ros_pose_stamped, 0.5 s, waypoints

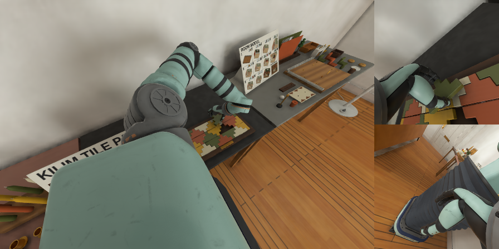R 253 -232 65, 0 0 -100, -98 22 0, 65, tips 13 1 105, 18 78 105, 3 78 105. L 356 412 65, 0 0 -100, 46 -89 0, 47, tips 13 -8 104, 18 -68 106, 3 -68 105. Base. Head 66 54. Camera 51 67 636, 19 54 -82, 91 -41 -5
right_pose: {position: {x: 0.2533, y: -0.2321, z: 0.0646}, orientation: {x: -0.625, y: 0.781, z: -0.002, w: 0.001}}
right_gripper: {position: 0.0648}
right_thumb: {thumb_x: 0.0128, thumb_y: 0.0006, thumb_z: 0.1048}
right_index: {index_x: 0.0178, index_y: 0.0780, index_z: 0.1053}
right_middle: {middle_x: 0.0033, middle_y: 0.0779, middle_z: 0.1052}
left_pose: {position: {x: 0.3558, y: 0.4122, z: 0.0647}, orientation: {x: -0.972, y: -0.237, z: -0.001, w: 0.002}}
left_gripper: {position: 0.0468}
left_thumb: {thumb_x: 0.0129, thumb_y: -0.0085, thumb_z: 0.1044}
left_index: {index_x: 0.0178, index_y: -0.0677, index_z: 0.1055}
left_middle: {middle_x: 0.0031, middle_y: -0.0681, middle_z: 0.1052}
base: {forward: 0.0000, left: 0.0000, turn_left: 0.000}
head: {pan: 1.151, tilt: 0.944}

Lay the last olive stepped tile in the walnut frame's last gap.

right_pose: {position: {x: 0.2532, y: -0.2326, z: 0.0645}, orientation: {x: -0.625, y: 0.781, z: -0.002, w: 0.001}}
right_gripper: {position: 0.0645}
right_thumb: {thumb_x: 0.0129, thumb_y: 0.0007, thumb_z: 0.1048}
right_index: {index_x: 0.0177, index_y: 0.0777, index_z: 0.1052}
right_middle: {middle_x: 0.0033, middle_y: 0.0781, middle_z: 0.1053}
left_pose: {position: {x: 0.3783, y: 0.3534, z: 0.0580}, orientation: {x: -0.999, y: -0.048, z: -0.002, w: 0.004}}
left_gripper: {position: 0.0319}
left_thumb: {thumb_x: 0.0152, thumb_y: -0.0418, thumb_z: 0.0958}
left_index: {index_x: 0.0176, index_y: -0.0460, index_z: 0.1007}
left_middle: {middle_x: 0.0035, middle_y: -0.0553, middle_z: 0.1023}
